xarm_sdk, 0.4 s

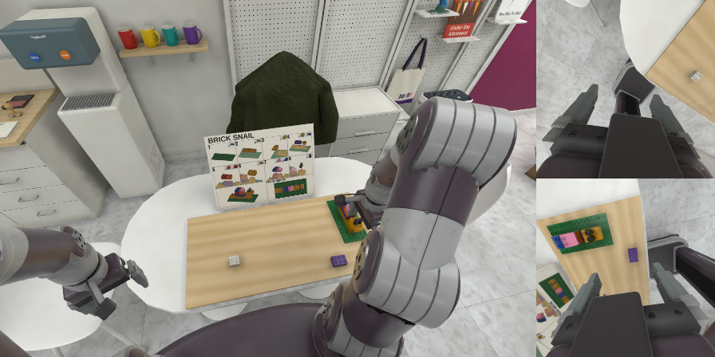R 300 -373 201, 1 -1 -100, -100 7 -1, 94. L 265 263 238, 0 0 -100, 34 -94 0, 94. Base. Camera 17 -20 820, 64 -17 -75, -25 -97 0
right.set_servo_cartesian([300.0, -372.8, 200.9, -179.5, -0.5, -93.9])
right.set_gripper_position(850)
left.set_servo_cartesian([264.8, 262.9, 237.9, 180.0, -0.1, 19.7])
left.set_gripper_position(850)
base.move(0.0, 0.0, 0.0)

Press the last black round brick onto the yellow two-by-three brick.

right.set_servo_cartesian([296.4, -369.0, 202.2, -179.9, -0.2, -93.9])
left.set_servo_cartesian([264.9, 262.7, 237.9, 180.0, -0.1, 19.7])
base.move(0.1, 0.1, 0.0)
